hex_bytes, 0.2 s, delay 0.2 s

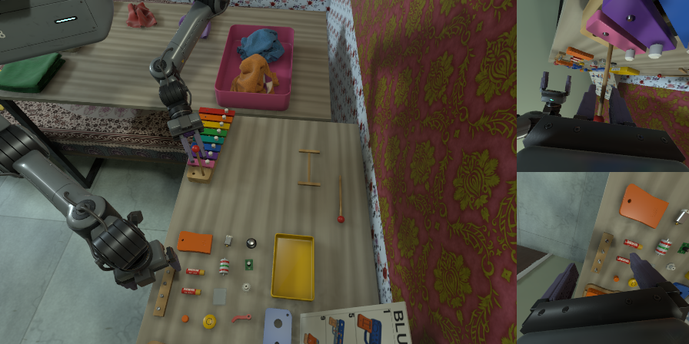R -247 712 181, 0 100 0, 91 0 41, 94. L -182 698 515, 38 38 -84, 91 0 41, 26. Base. Camera 1618, 0 84 55, 100 0 0

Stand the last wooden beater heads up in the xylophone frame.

8008008008008008000008148077A7800800800B85800800800
